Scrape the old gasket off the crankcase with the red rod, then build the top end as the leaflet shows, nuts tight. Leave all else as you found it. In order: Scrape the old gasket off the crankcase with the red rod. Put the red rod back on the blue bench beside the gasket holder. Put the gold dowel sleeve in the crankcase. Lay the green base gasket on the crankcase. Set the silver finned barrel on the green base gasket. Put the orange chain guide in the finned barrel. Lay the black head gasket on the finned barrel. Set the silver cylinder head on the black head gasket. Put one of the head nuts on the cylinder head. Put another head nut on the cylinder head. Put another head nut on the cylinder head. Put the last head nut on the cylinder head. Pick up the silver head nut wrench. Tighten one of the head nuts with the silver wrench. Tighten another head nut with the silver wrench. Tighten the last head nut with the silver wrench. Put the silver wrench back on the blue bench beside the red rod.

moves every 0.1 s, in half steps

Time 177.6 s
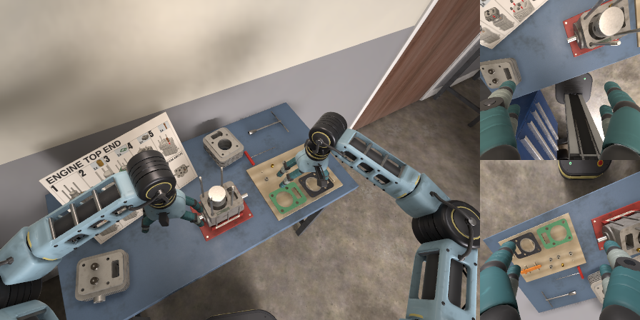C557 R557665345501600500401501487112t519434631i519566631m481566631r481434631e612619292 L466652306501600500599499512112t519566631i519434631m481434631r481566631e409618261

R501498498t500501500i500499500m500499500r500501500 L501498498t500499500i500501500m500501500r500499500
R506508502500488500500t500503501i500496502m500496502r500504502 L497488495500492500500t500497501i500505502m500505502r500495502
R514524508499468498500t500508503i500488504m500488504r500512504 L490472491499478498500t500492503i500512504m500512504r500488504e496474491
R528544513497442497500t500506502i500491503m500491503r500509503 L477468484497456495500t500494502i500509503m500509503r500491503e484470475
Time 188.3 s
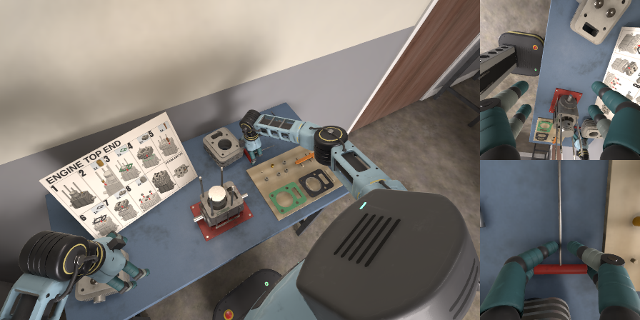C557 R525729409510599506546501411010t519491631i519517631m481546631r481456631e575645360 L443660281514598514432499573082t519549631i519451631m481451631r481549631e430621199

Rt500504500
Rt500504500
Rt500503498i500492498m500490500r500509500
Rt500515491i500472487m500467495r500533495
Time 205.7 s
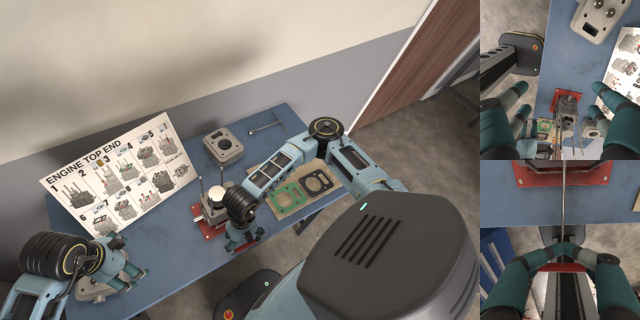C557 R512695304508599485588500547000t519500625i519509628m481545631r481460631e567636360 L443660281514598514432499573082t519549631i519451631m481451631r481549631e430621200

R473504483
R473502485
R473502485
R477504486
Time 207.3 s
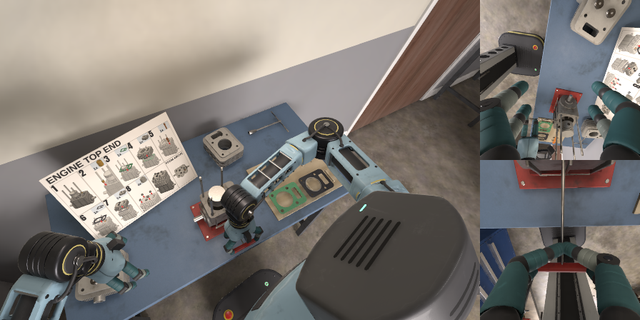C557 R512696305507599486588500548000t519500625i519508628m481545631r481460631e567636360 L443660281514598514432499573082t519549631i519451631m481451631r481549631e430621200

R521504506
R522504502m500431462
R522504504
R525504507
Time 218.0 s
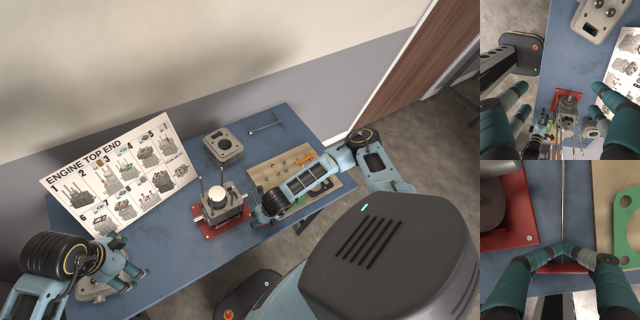C557 R534729334495599510594501535000t519499627i519508628m481546631r481459631e600645360 L443660281514598514432499573082t519549631i519451631m481451631r481549631e430621200

Rt500502499r500515499
Rt500501499i500496498m500481499r500514499
hold
Rt500501500i500497499m500482500
hold
Rr500513500
hold
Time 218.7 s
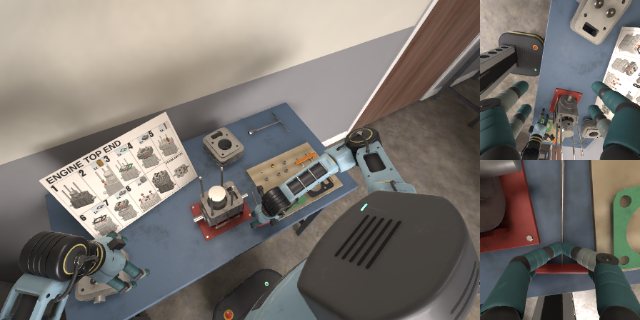C557 R534729334495599511594501535000t519498628i519507628m481546631r481459631e600645360 L443660281514598514432499573082t519549631i519451631m481451631r481549631e430621200

hold
Rt500505497i500492496m500475498r500520498
Rt500517489i500475483m500453489r500543488
Rt500528476i500461462m500434469r500561469
R501500498t500530473i500459457m500431463r500565463
R503476497r500564462
R504444493
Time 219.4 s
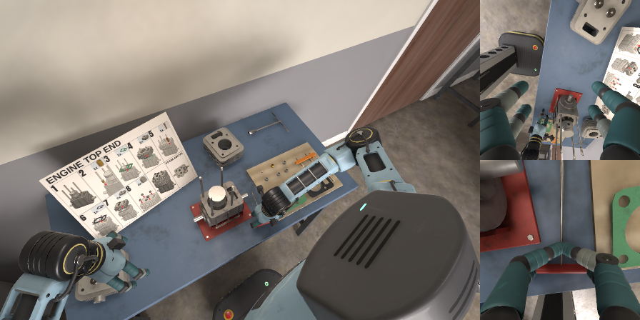C557 R534727334495599511594501535000t519499627i519507627m481544631r481460631e600645360 L443660282514598514432499573082t519549631i519451631m481451631r481549631e430621200

R513410483i500459457
R520390472
R522382462497498497500
R517380457493496496500
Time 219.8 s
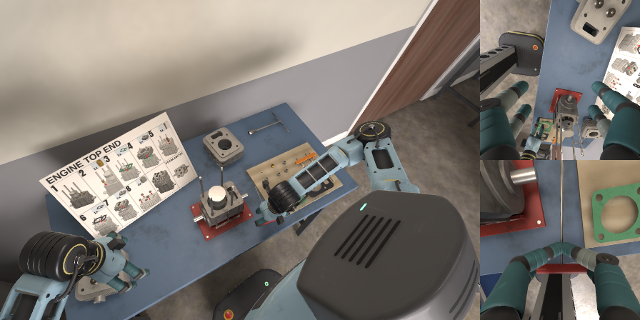C557 R536709330495599510593501536000t519499627i519507627m481544631r481460631e604639361 L443660281514598514432499573082t519549631i519451631m481451631r481549631e430621200

R505388448484492490500e478458513
R495396439475488485500e461458517
R482404427467484483500
R471410422463482482500
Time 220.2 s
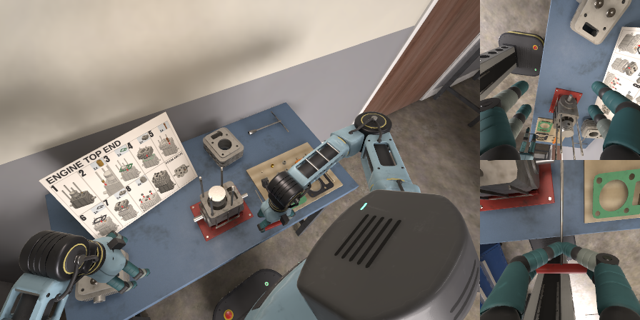C557 R535692319501600497591500542000t519499627i519507627m481544631r481460631e599633364 L443660281514598514432499573082t519549631i519451631m481451631r481549631e430621200

R502502501502500501500
hold
hold
R512510511
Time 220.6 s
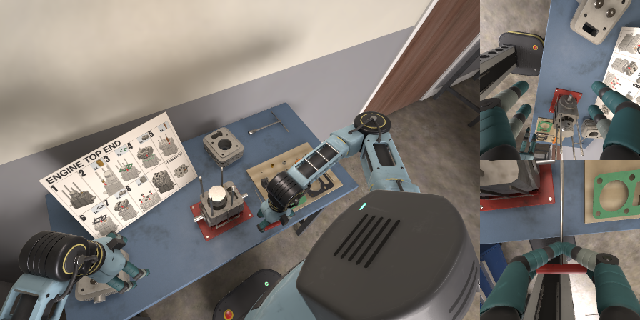C557 R536694321500600500591500541000t519499627i519507627m481544631r481460631e599633364 L443660281514598514432499573082t519549631i519451631m481451631r481549631e430621200

hold
hold
hold
hold
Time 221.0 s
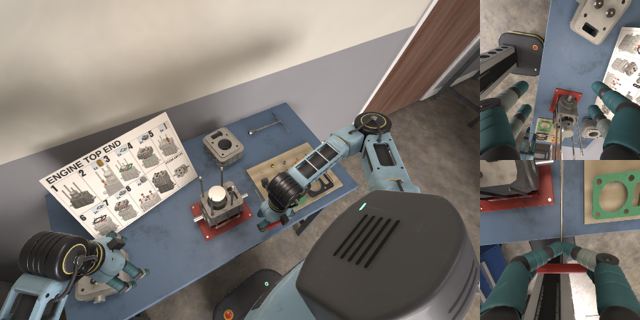C557 R536695321500600500591500540000t519499627i519507627m481544631r481460631e599633364 L443660281514598514432499573082t519549631i519451631m481451631r481549631e430621200

hold
R488466474485494494500
R470434449470488488500
R443424432467486485500
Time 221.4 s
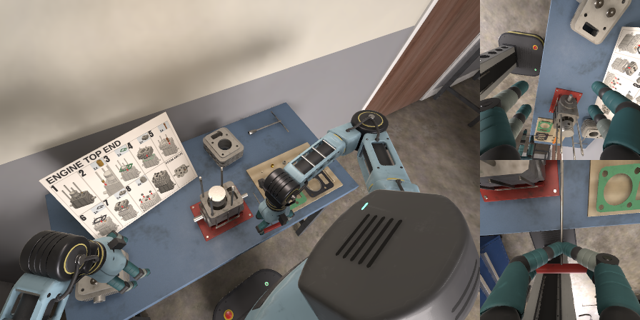C557 R533689317504600491590500544000t519499627i519507627m481544631r481460631e596632364 L444660281514598514432499573082t519549631i519451631m481451631r481549631e430621200

R425438431472488487500
R414470440
R415500455490496497500
R432524474
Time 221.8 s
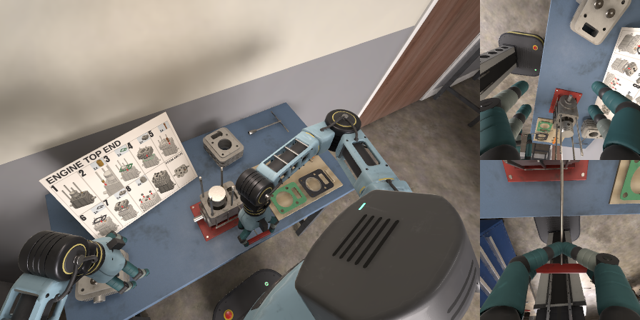C557 R519684307510598482588500548000t519499627i519507627m481544631r481460631e577632363 L443660281514598514432499573082t519549631i519451631m481451631r481549631e430621200

R457538491498500501500
R479542501
R493538502
R499526502
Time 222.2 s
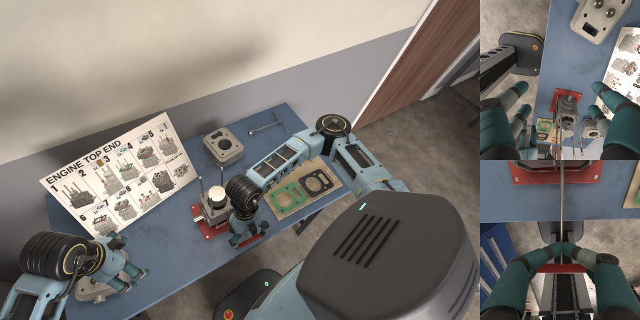C557 R515690307510598481588500547000t519499627i519507627m481544631r481460631e572635362 L443660281514598514432499573082t519549631i519451631m481451631r481549631e430621200

hold
hold
hold
hold
R503504497
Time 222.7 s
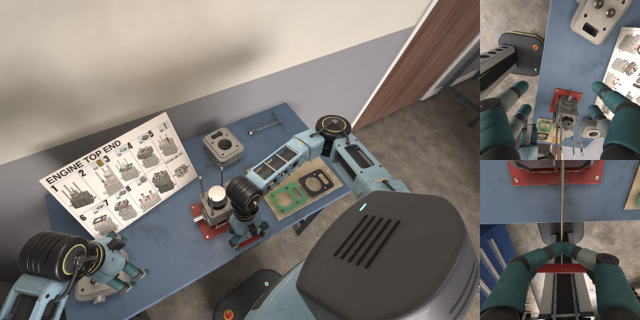C557 R515692307509598482588500547000t519499627i519507627m481544631r481460631e572636362 L443660281514598514432499573082t519549631i519451631m481451631r481549631e430621200

R506512493
R506512491
R506506493i500458456
R500502492t500527477i500460458
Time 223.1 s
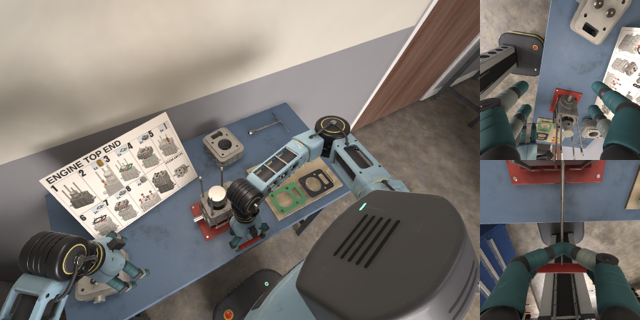C557 R516693306509598482588500547000t519501625i519506627m481544631r481460631e572636362 L443660281514598514432499573082t519549631i519451631m481451631r481549631e430621200

R490500489
R483502487i500459457
R477504486t499527477
R475504485
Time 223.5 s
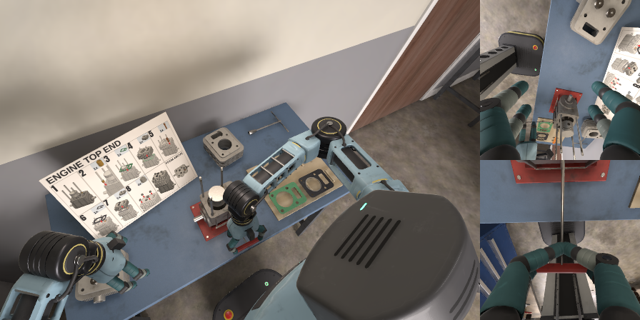C557 R514693305509598482588500547000t519501625i519507628m481544631r481460631e569637361 L443660281514598514432499573082t519549631i519451631m481451631r481549631e430621200

R475504485i500458456
R475504485
R477502484i500458455
R475504483
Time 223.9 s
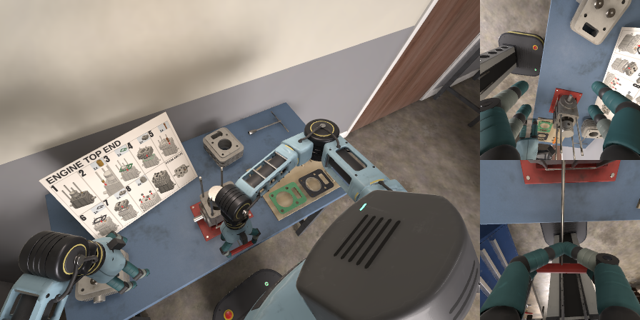C557 R509693302509598483588500547000t519501625i519508628m481545631r481460631e564637359 L443660281514598514432499573082t519549631i519451631m481451631r481549631e430621200

R475504483
R481504487
hold
R501504498
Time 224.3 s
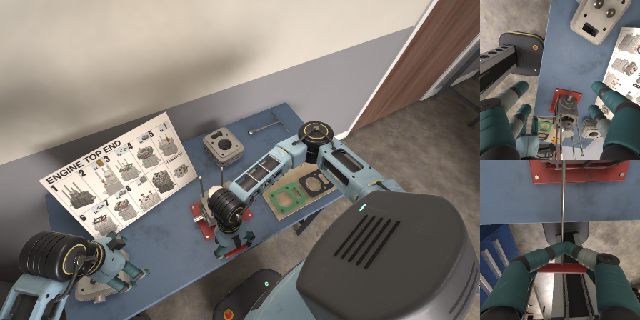C557 R505694300509598483588500547000t519501625i519509628m481545631r481460631e560637357 L443660281514598514432499573082t519549631i519451631m481451631r481549631e430621200

R512504503
R521504507
R524504510m500431462
R528504513
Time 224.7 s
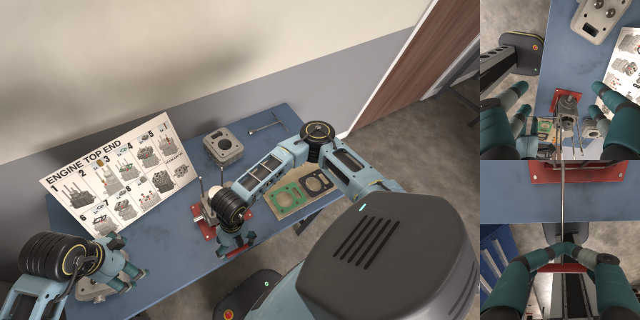C557 R507694301509598483588501548000t519501625i519509628m481545631r481460631e562637358 L443660281514598514432499573082t519549631i519451631m481451631r481549631e430621200

R528504513
R528504513
R528504513
R528506513
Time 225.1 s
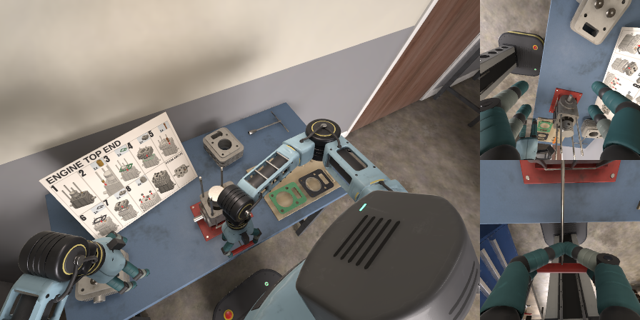C557 R510694303508598483588501548000t519501625i519509628m481545631r481460631e566637360 L443660281514598514432499573082t519549631i519451631m481451631r481549631e430621200

R530506512
R530504512
R530504512
R524504510
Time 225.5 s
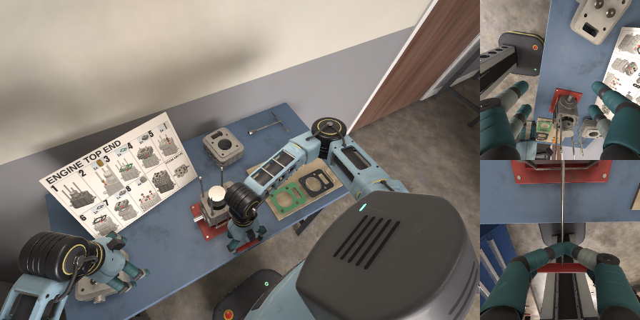C557 R514694305508598483588501548000t519501625i519509628m481545631r481460631e570637361 L443660281514598514432499573082t519549631i519451631m481451631r481549631e430621200

hold
R506506502
R497506497
R489504493
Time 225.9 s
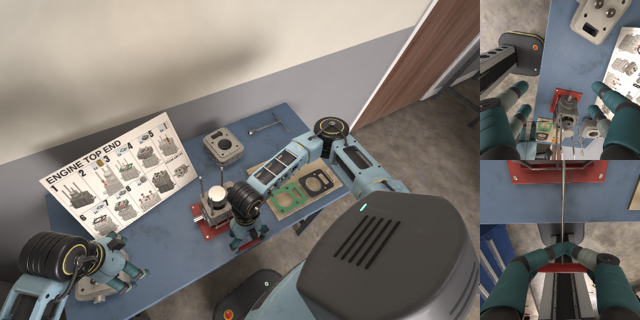C557 R515695305508598483588501548000t519501625i519509628m481545631r481460631e571637361 L443660281514598514432499573082t519549631i519451631m481451631r481549631e430621200

R486504490
R484504492t500526478
R483504495
R482504497
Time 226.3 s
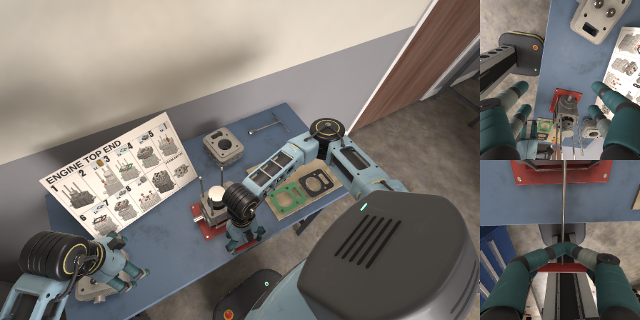C557 R513695304509598483588500547000t519502624i519509628m481545631r481460631e568637360 L443660281514598514432499573082t519549631i519451631m481451631r481549631e430621200

R483504495
R483504494
R484504492
R486504492
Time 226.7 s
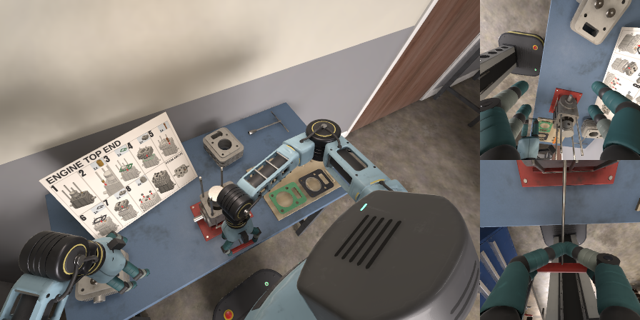C557 R509695304509598483588500547000t519502624i519509628m481545631r481460631e565638359 L443660281514598514432499573082t519549631i519451631m481451631r481549631e430621200

hold
hold
hold
hold
R501504496
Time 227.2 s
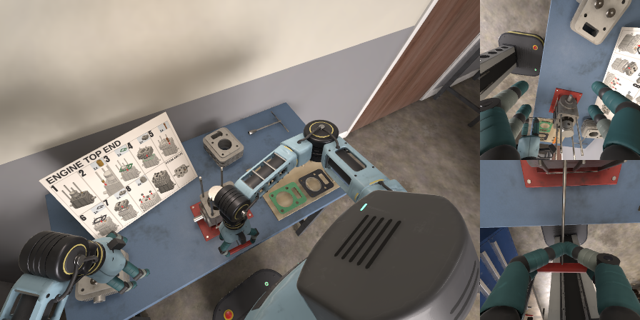C557 R508695303509598483588500547000t519502624i519509628m481545631r481460631e564638359 L443660281514598514432499573082t519549631i519451631m481451631r481549631e430621200

R501504490
R500506484
R496506482
R490504483
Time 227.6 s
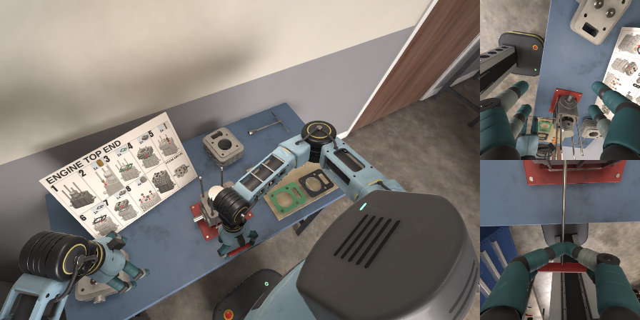C557 R507695301509598484588500547000t519502624i519509628m481545631r481460631e563638358 L443660281514598514432499573082t519549631i519451631m481451631r481549631e430621200

R486504484
R485504488
R495504495
R506504502
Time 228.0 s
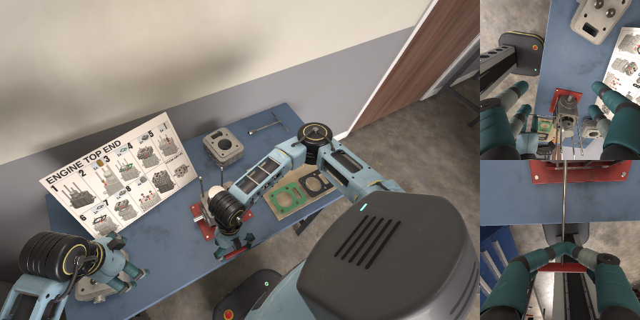C557 R505695300509598484588500547000t519502624i519509628m481545631r481460631e560638357 L443660281514598514432499573082t519549631i519451631m481451631r481549631e430621200

R515504506
R521504507
R522506510
R522506510
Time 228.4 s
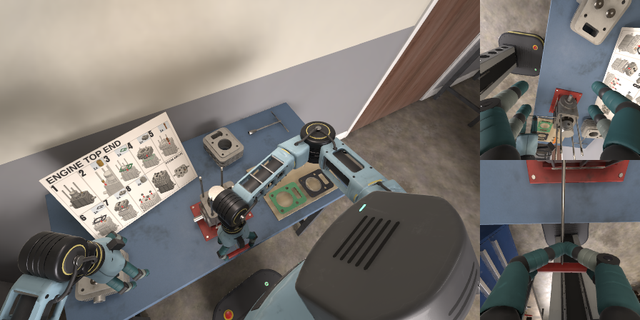C557 R507696301508598484588501548000t519501624i519509628m481545631r481460631e562638358 L443660281514598514432499573082t519549631i519451631m481451631r481549631e430621200

R519504507
hold
R508504502
hold
hold
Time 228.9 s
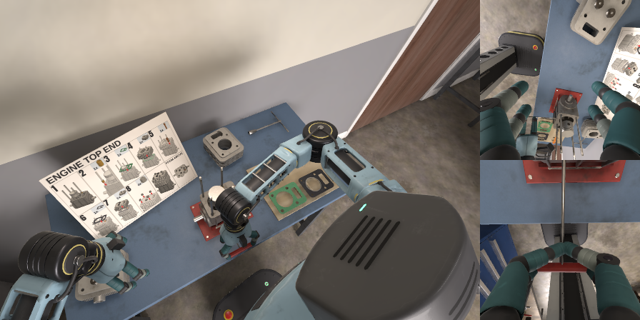C557 R508696301508598484588501548000t519501624i519509628m481545631r481460631e564638358 L443660281514598514432499573082t519549631i519451631m481451631r481549631e430621200

R510476494t499523483i500459462m500436470r500559470
R520454493t499519487i500464470m500442478r500553478
R550442507t499515491i500470478m500450485r500545485
R581448531t500511494i500476484m500458490r500537490
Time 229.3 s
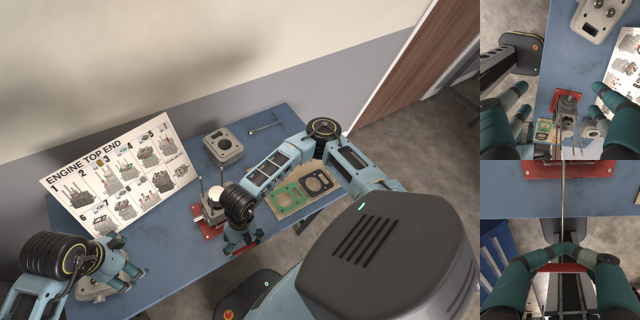C557 R513689302509598482588501547000t519500626i519509628m481545631r481460631e565636360 L443660281514598514432499573082t519549631i519451631m481451631r481549631e430621200

R611464558t500510495i500478487m500462493r500534492
R626478578501504498500t500509496i500480489m500465494r500531494
R628492595502516499500t500508497i500482490m500467495r500530495
R619500605505532497500t500507497i500483491m500469496r500528496
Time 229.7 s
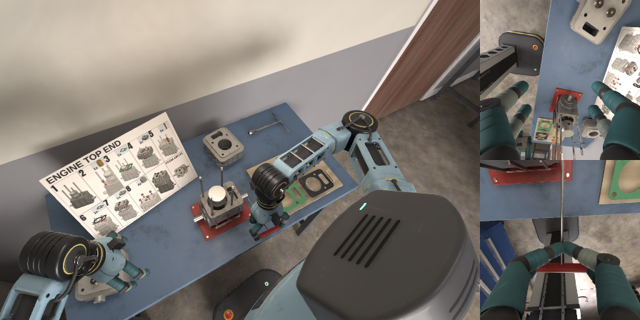C557 R532685315507598482590501543000t519500627i519510629m481545631r481459631e589633364 L443660281514598514432499573082t519549631i519451631m481451631r481549631e430621200

R594506607507554496500i500484491m500470496r500527496
R566512602510570492500i500484492
R543520598512582493500t500506497i500485492m500471497r500526496
R529524594514586493500m500472497
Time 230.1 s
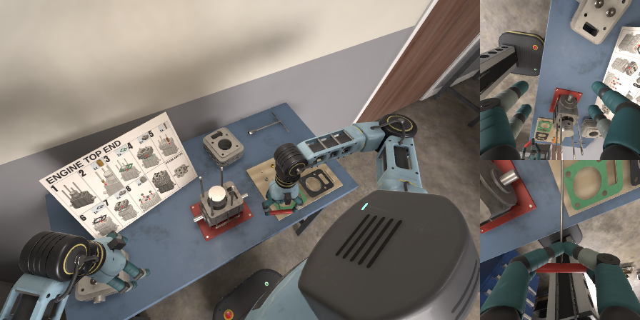C557 R542688332503599484600498505000t519499627i519510629m481545631r481458631e613630360 L443660281514598514432499573082t519549631i519451631m481451631r481549631e430621200

R524524591514588493500
R525522587516588494500r500525496
R523518587516590496500
R520518590516588496500i500486492
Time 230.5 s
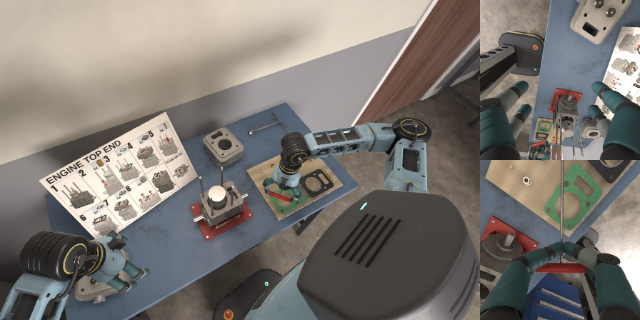C557 R545691347500600491589496456000t519499627i519510629m481545631r481458631e621630357 L443660281514598514432499573082t519549631i519451631m481451631r481549631e430621200

R518520591516588496500m500473497e515496491
R512524596514586495500e502496499
R498530609514576495500
R482536625511562497500
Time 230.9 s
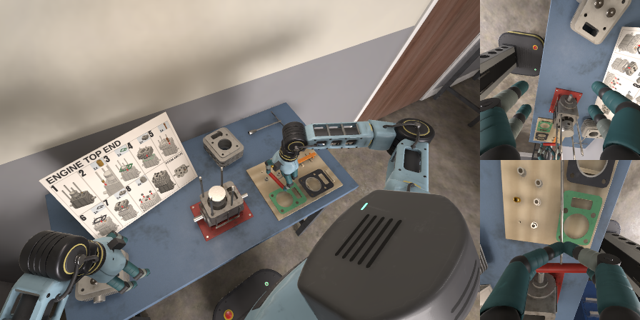C557 R546696364500600498559498420000t519500627i519510629m481545631r481458631e622630356 L443660281514598514432499573082t519549631i519451631m481451631r481549631e430621200

R466542638509540498500
R453546643
R447550641
R443554638
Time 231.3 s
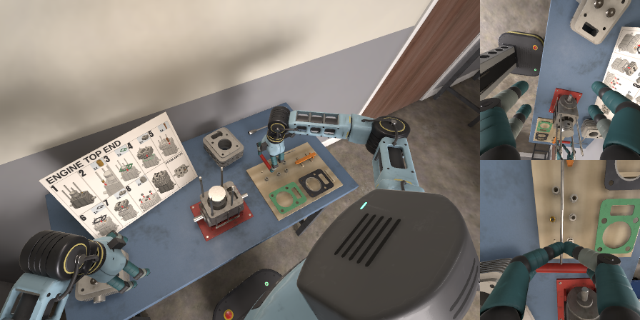C557 R539704388501600499548499412000t519500627i519510629m481545631r481458631e611633361 L443660282514598514432499573082t519549631i519451631m481451631r481549631e430621200

R440558635
R441564629
R453574601
R468582568
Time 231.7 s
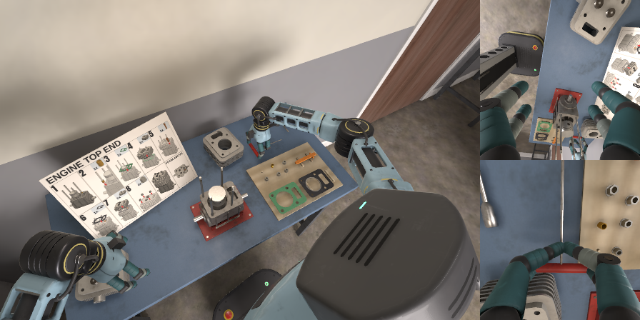C557 R530715408501600499548498412000t519500627i519510629m481545631r481458631e590639363 L443660282514598514432499573082t519549631i519451631m481451631r481549631e430621199

R481580534
R493572513
R497554503
R500540500
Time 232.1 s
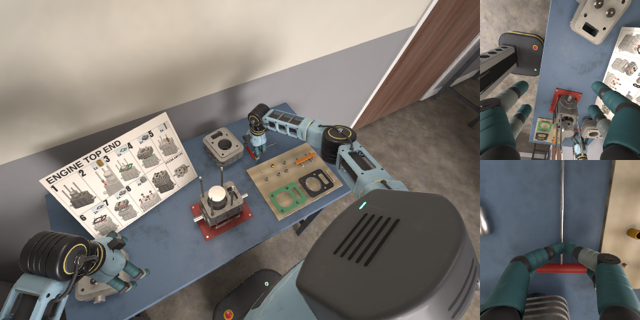C557 R528726411501600500548499412000t519500627i519510629m481545631r481458631e580645361 L443660281514598514432499573082t519549631i519451631m481451631r481549631e430621199

R500524500
hold
hold
hold
